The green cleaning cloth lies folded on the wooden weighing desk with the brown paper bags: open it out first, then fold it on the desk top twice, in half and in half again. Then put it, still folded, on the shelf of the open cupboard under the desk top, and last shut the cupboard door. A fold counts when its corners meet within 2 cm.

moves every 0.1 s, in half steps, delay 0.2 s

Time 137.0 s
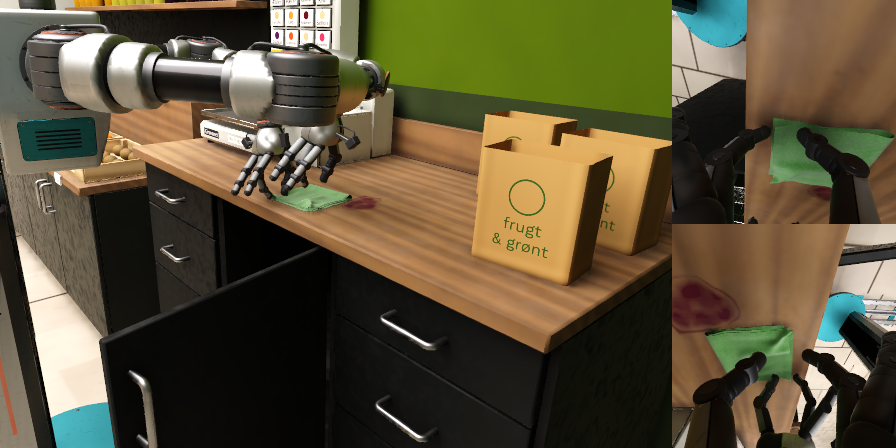C520 R490581533482597514434498425041t500470645i523602629m500528647r477602629e489524443 L467595555510598482567506574029t500524645i523397629m500477647r477398629e411526631

Lt500495500m500505500
hold
Lt500495500m500505500
Lt500495500m500505500
Lm500505500
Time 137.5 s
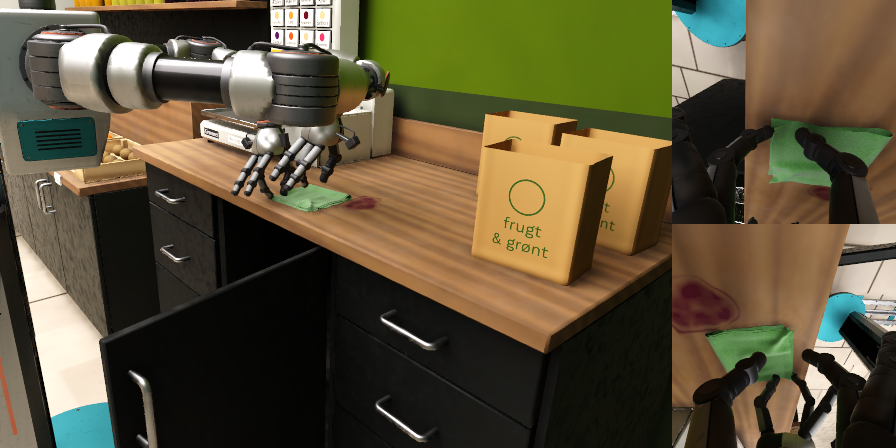C520 R490581533482597514434498425041t500470645i523602629m500528647r477602629e489524443 L467595555510598482567506574023t500521645i523397629m500481647r477398629e411526631

Lt500496500m500505500
Lt500496500m500505500
Lt500496500m500506500
Lt500496500m500506499
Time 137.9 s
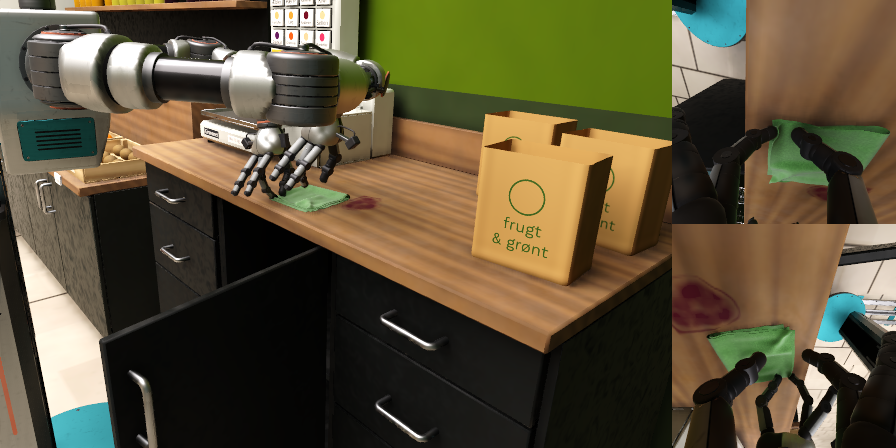C520 R490581533482597514434498425041t500470645i523602629m500528647r477602629e489524443 L467595555510598482567506574014t500517645i523397629m500485647r477398629e411526631

Lt500496500m500506499
Lt500496500m500506499
Lt500495500m500505500
Lm500505500
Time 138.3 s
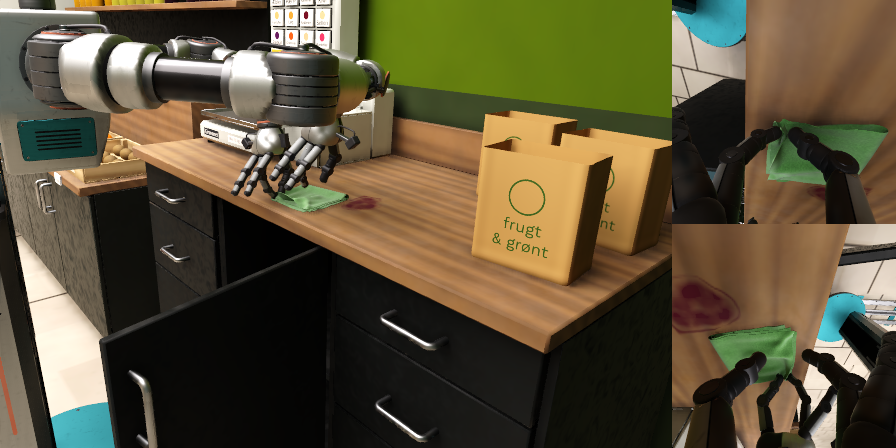C520 R490581533482597514434498425041t500470645i523602629m500528647r477602629e489524443 L467595555510598482567506574005t500514645i523397629m500491647r477398629e411526631

Lt500495500m500505500
Lt500499500m500506500
Lt500497499m500505498
Lt500492496i500503503m500512494r500503503
Lt500487495i500506505m500517491r500505504
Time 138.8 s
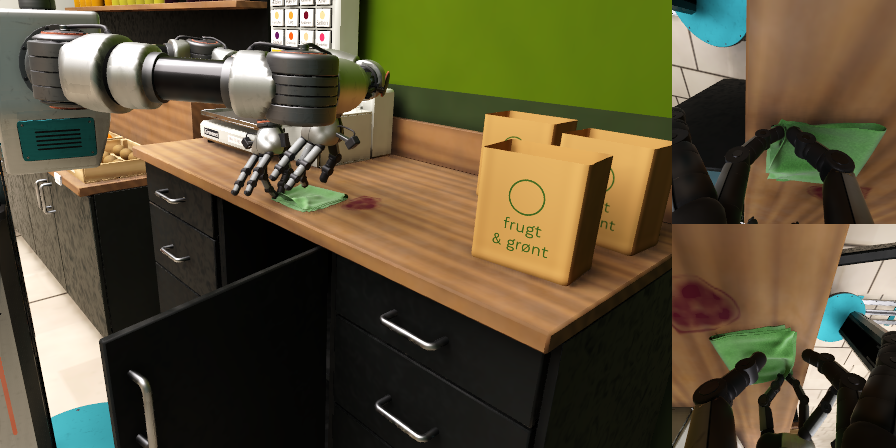C520 R490581533482597514434498425041t500470645i523602629m500528647r477602629e489524443 L467595555510598482567506574000t500512646i523397629m500494648r477398629e411526631

Lt500486494m500519490r500506505
Li500506505r500506505
Li500506505r500506505
Li500506505r500507505
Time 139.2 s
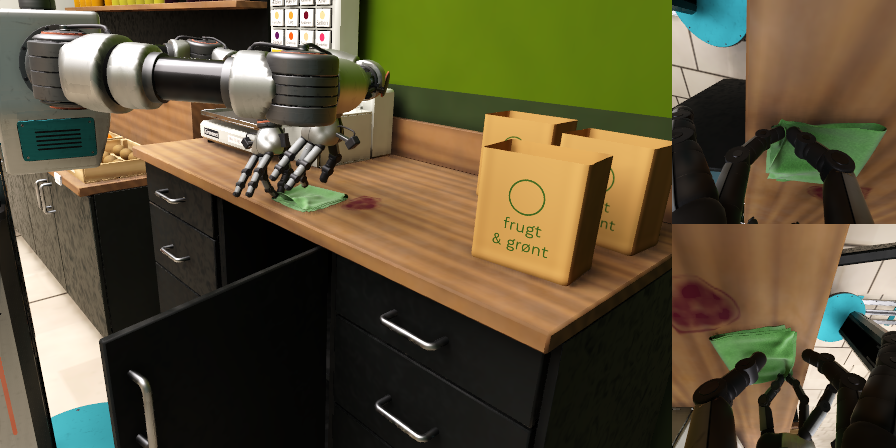C520 R490581533482597514434498425041t500470645i523602629m500528647r477602629e489524443 L467595555510598482567506574000t500511645i523403633m500494647r477402633e411526631

Li500507505r500507505
Lr500507504
Lr500507504
Li500503502r500507504
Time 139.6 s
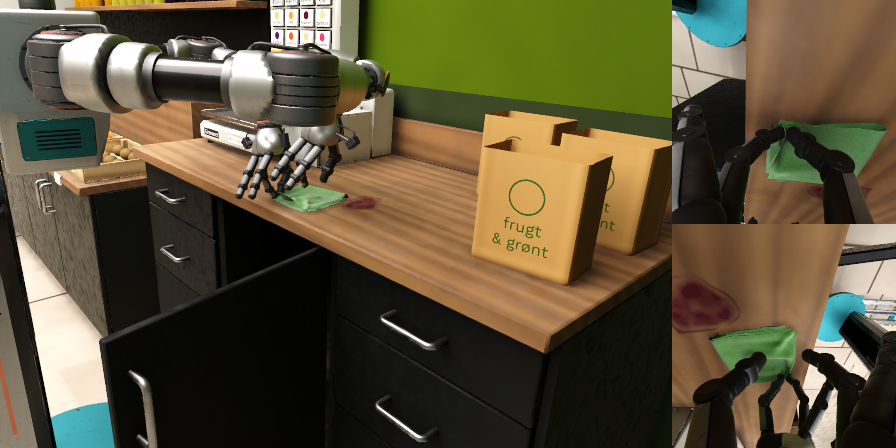C520 R490581533482597514434498425041t500470645i523602629m500528647r477602629e489524443 L467595555510598482567506574000t500511645i523409639m500495647r477410639e411526631

Li500503502r500507504
Lr500507503
hold
Lr500504502
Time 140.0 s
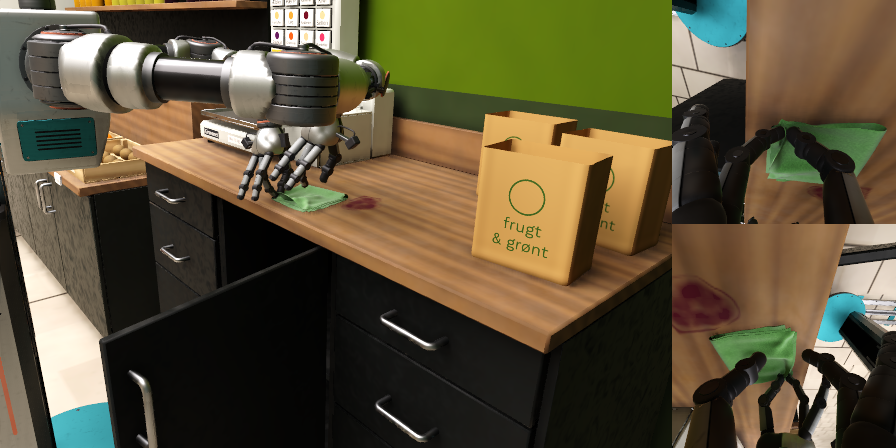C520 R490581533482597514434498425041t500470645i523602629m500528647r477602629e489524443 L467595555510598482567506574000t500511645i523413641m500495647r477418643e411526631

hold
L500502500
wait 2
L500492500
L500478500
L505466503502500500500
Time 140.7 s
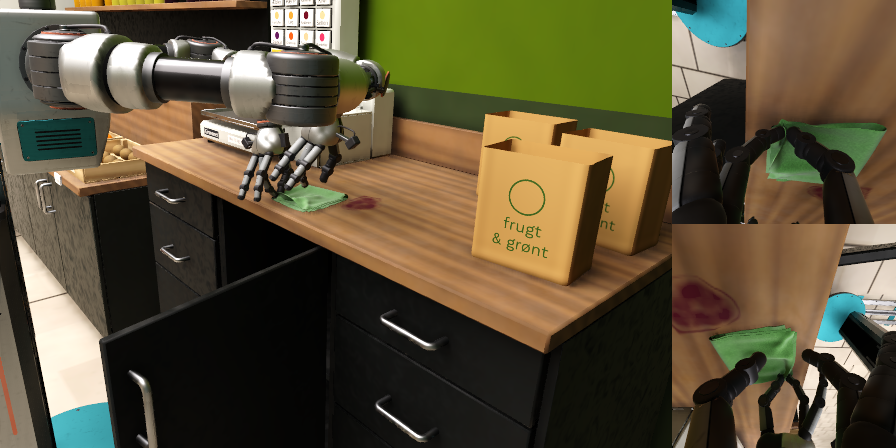C520 R490581533482597514434498425041t500470645i523602629m500528647r477602629e489524443 L467595555510598482567506574000t500511645i523414642m500495647r477423645e411526631

L507462505
L507460507502500498500
L507460509
L507464507502500500500
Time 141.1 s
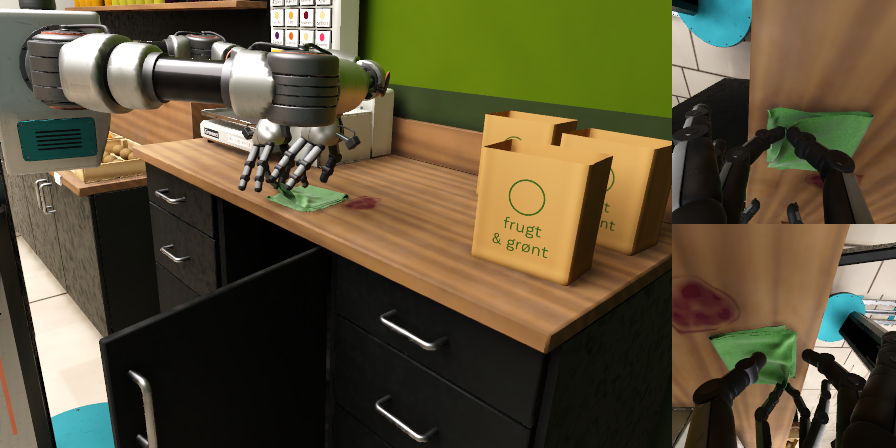C520 R490581533482597514434498425041t500470645i523602629m500528647r477602629e489524443 L468588556510598483567506574000t500511645i523414642m500495647r477423646e411522631

L507470505
L503484504502500500500
hold
hold
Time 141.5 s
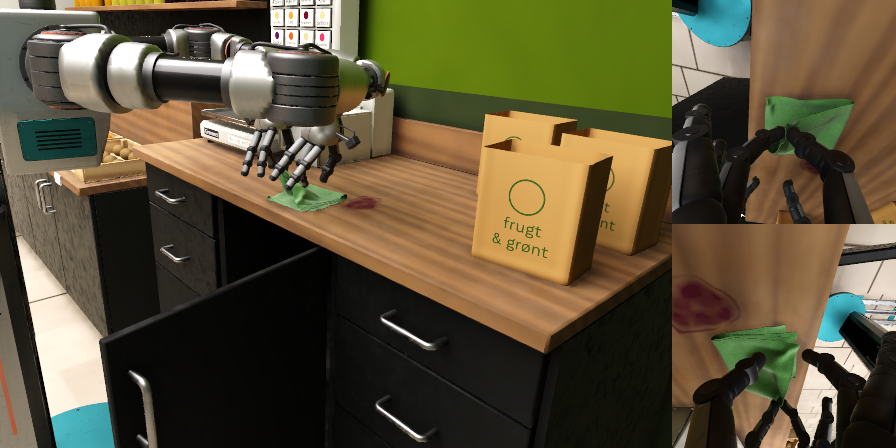C520 R490581533482597514434498425041t500470645i523602629m500528647r477602629e489524443 L469580557511598484567504574000t500511645i523414642m500495647r477423646e411517631

hold
R485506506512502498500t500498500m500501500 L502500500497500496500
R470512515522506497500t500495500m500505500 L502500502495500493500
R464512516526508496500 L501498504493500491500
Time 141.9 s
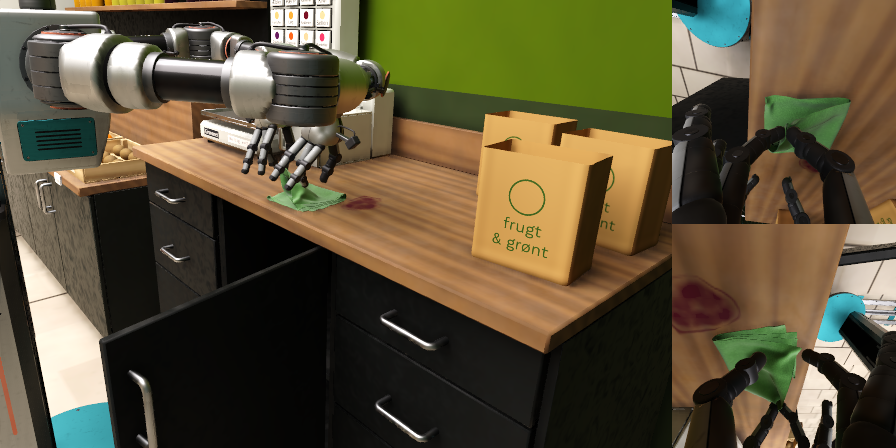C520 R490581533482597515433499425041t500470645i523602629m500528647r477602629e489524443 L469580557512598484567504574000t500511645i523414642m500495647r477423646e411517631

R464512518528508496500 L501498504491500491500
R466516517528506496500 L500500502493500491500
R468520517526506496500 L501500504493500491500
R476528514522506497500 L500500502493500493500e486498516
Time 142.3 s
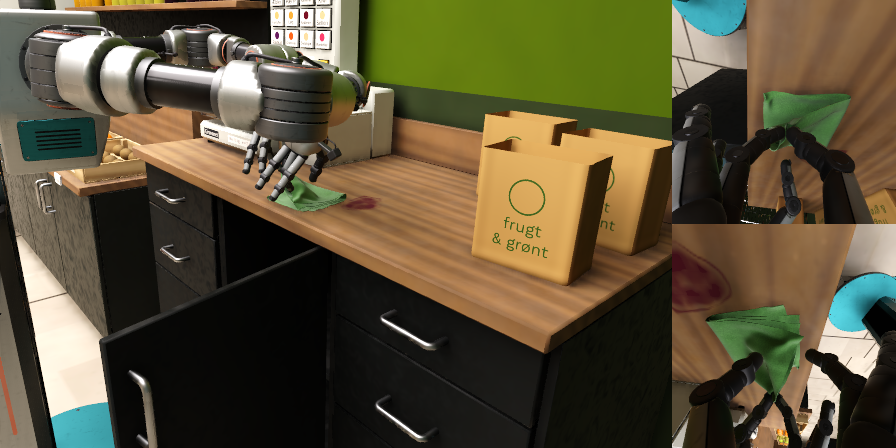C520 R482584538487593535430516431049t500466645i523602629m500533647r477602629e486528435 L470579558518596479568503574000t500511645i523414642m500495647r477423646e408518635

R484532515516506500500e492520489 L500500502495500495500
R497530519e499512506 Le493504505
R506526523503500504500e505512519
R516520528495496507500e512512537 L500502502
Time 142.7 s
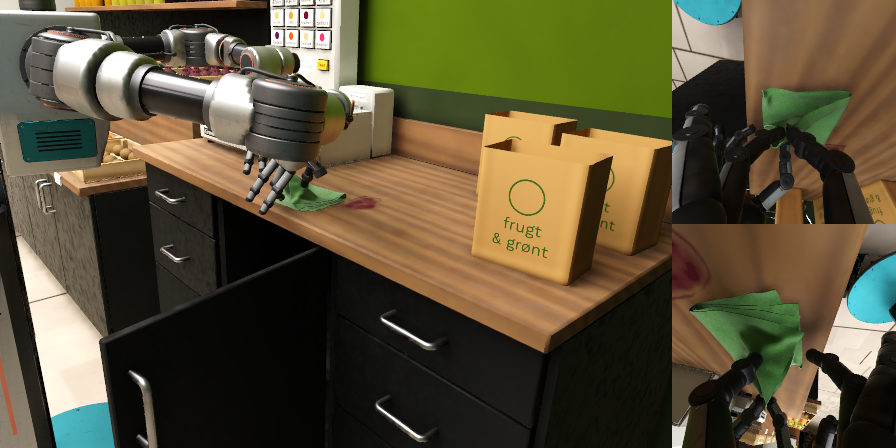C520 R478589541490587548427526437050t500466645i523602629m500533647r477602629e484533431 L470579558523594475568503574000t500511645i523414642m500495647r477423646e406518638

R525510531487492510500e516506552
R524504525487492510500e514502552
R517502520489494506500
R510502511492496503500
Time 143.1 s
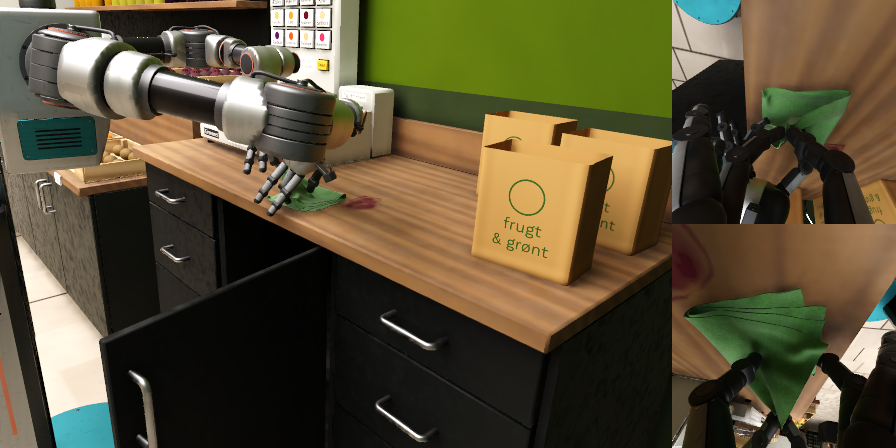C520 R482593548483589542428518433050t500466645i523602629m500533647r477602629e486535439 L470579558523594475568503573000t500511645i523414642m500495647r477423646e406519638

hold
hold
hold
R510492498498500498500t500502500m500497499 L503496504502500502500
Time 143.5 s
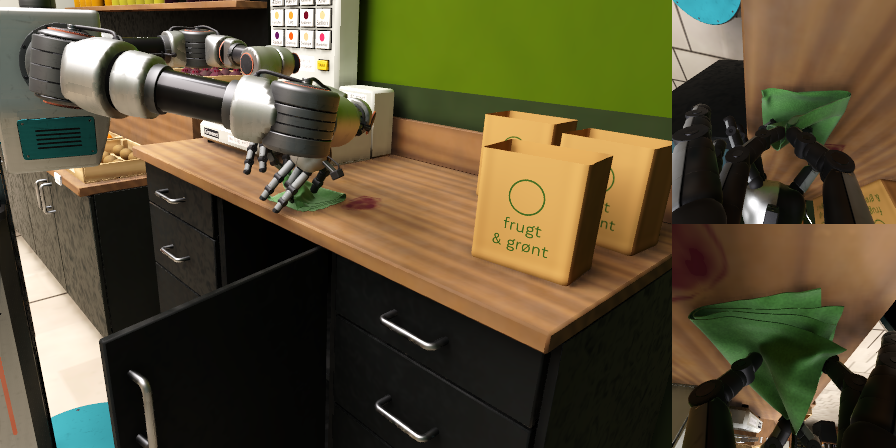C520 R483594549480590538430513430050t500466645i523602629m500533647r477602629e488535445 L470579558523594475568503573000t500511645i523414642m500495647r477423646e406519638

R520484501495500497500t500505499i500497502m500491498r500497503 L505490507503500506500
R524480500493498497500t500505500i500501500m500495500r500501500 L505488507505500505500
R524478500490498498500i500500501m500495499r500499501 L507490507505500503500
R522476501488498498500t500501501i500502498m500500501r500501499 L507490505505500503500
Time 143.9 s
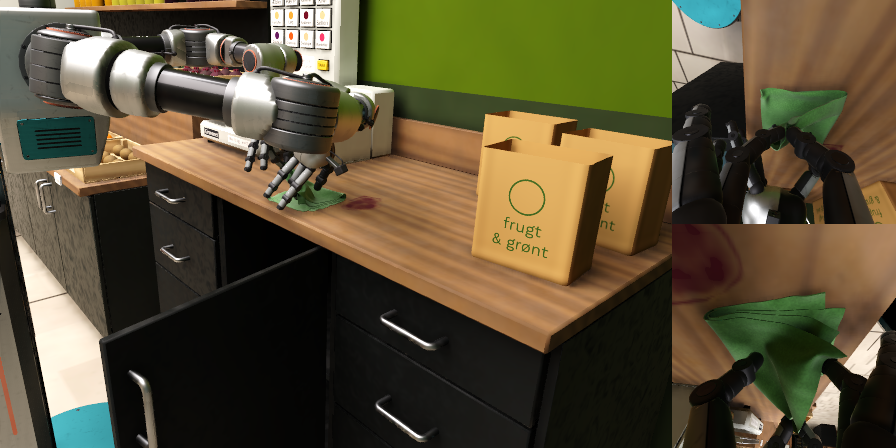C520 R486591549481591536430513430043t500468645i523601631m500529646r477602630e488534446 L471578560521595476568504574000t500511645i523414642m500495647r477423646e406518638

R523474503488498498500t500505500m500496500 L505490507505498503500
R523474503488498498500 L505490509505498503500
R521474503488496498500t500505500m500496500 L507490507505500503500
R521472505488496498500t500505500m500496500 L507490507
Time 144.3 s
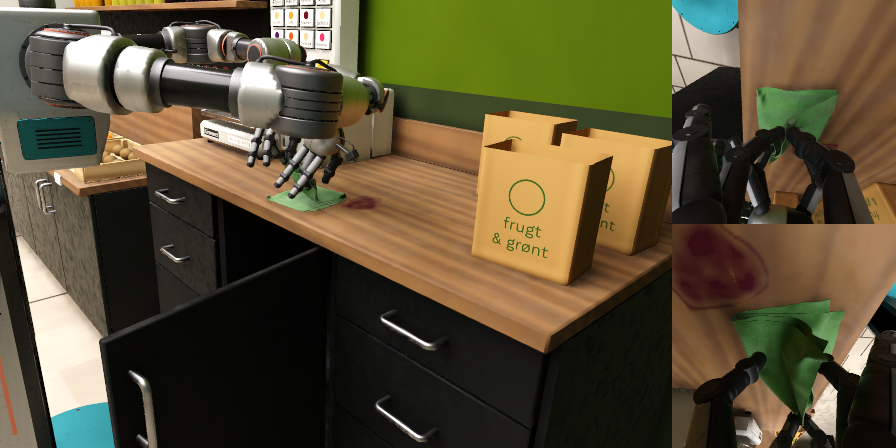C520 R492586549482594527431508428037t500471645i523600632m500526646r477600632e490530450 L472575561518596480567503574000t500511645i523414642m500495647r477423646e407516636

R519474505490498498500t500503499 L507490507502500502500
R519476505490500498500t500506498i500502498m500491497r500500499 L505490507504500501500
R515480504490498500500t500504500i500504496m500497500r500503497 L505492503504500501500
R509488503t500503499i500504496m500496499r500502498 L504496501
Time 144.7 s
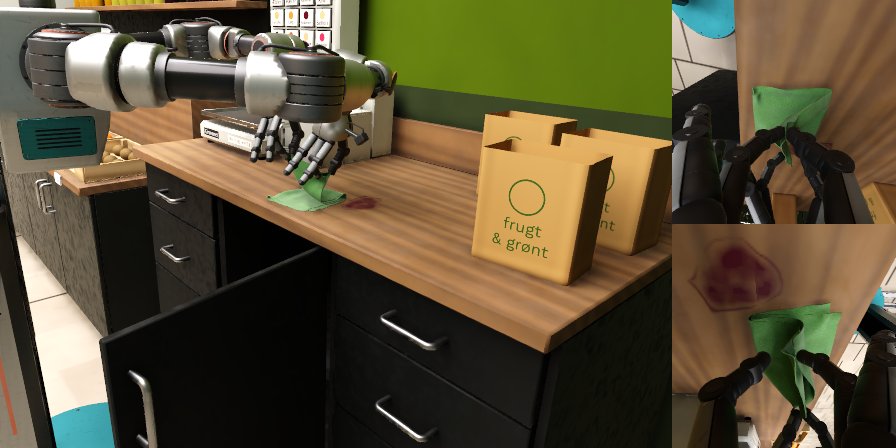C520 R496580550483597518433502426028t500476645i523598633m500522646r477600632e491525457 L473573563517597482567502574000t500511645i523414642m500495647r477423646e408514635

Rt500500501i500505495m500502502r500505496
Rt500501500m500498500
R500500500t500505499i500503498m500492498r500502499
Rt500501500i500505496m500498500r500503498
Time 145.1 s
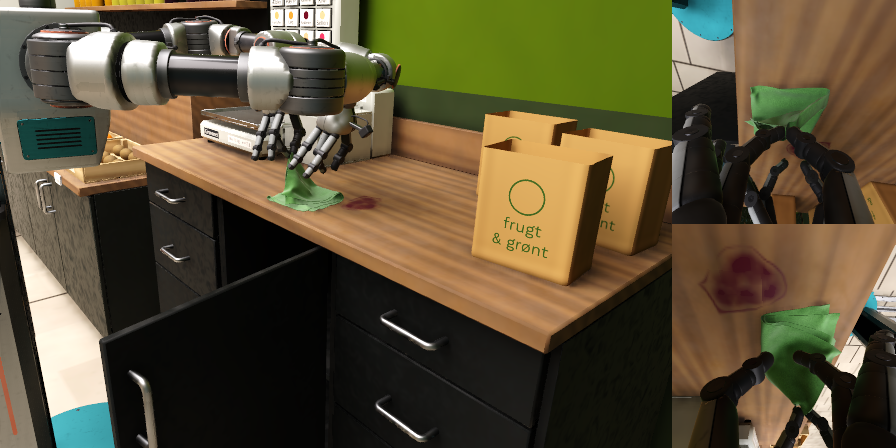C520 R498578550482597515434499425022t500479644i523597634m500518646r477599632e491523460 L474572563516597484567501574000t500511645i523414642m500495647r477423646e409513634

Rt500500501i500503497m500502501
Rt500498501i500503497
Ri500502498m500504501
Ri500503498r500501499
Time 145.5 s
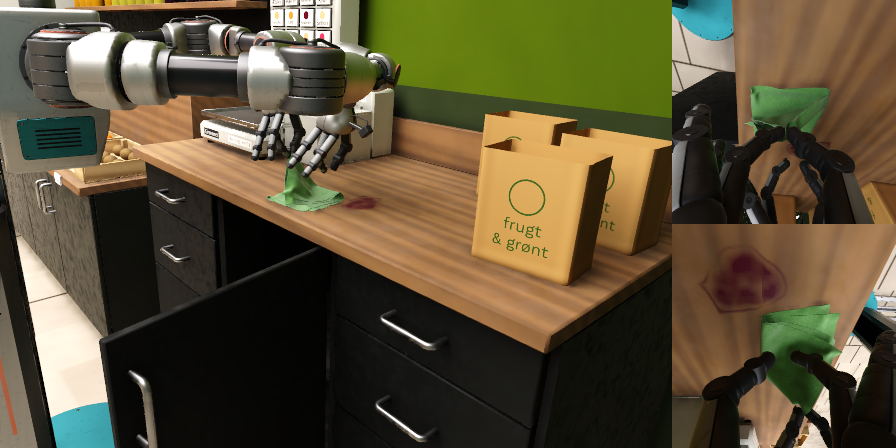C520 R498578550482597515434499425018t500481644i523600631m500516646r477602630e491523460 L474572563516597484567501574000t500511645i523414642m500495647r477423646e409513634

R497500496502502500500t500497500m500504500
R483500482506508501500t500496500i500503497m500504500 L500500502500508500500
R467500469510514502500 L500500500500516500500
R457500460515518504500t500493500m500506500r500502498 L500500498500522500500
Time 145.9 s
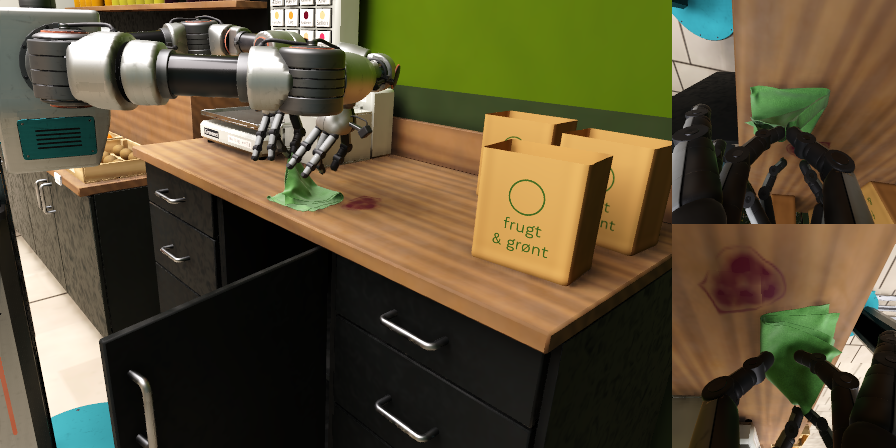C520 R497578550483597516433500426023t500479645i523601631m500520646r477601630e491523460 L474572563516597483568501573000t500511645i523414642m500495647r477423646e409513634

R455502458517520505500t500497500m500503500 L500500500500526500500
R455510471519522505500t500493500m500506500 L500500502498528500500
R453518485521524505500t500497500m500503500 L500500502498526500500
R452522493521526505500t500495500m500505500e482514446 L500500500500522500500
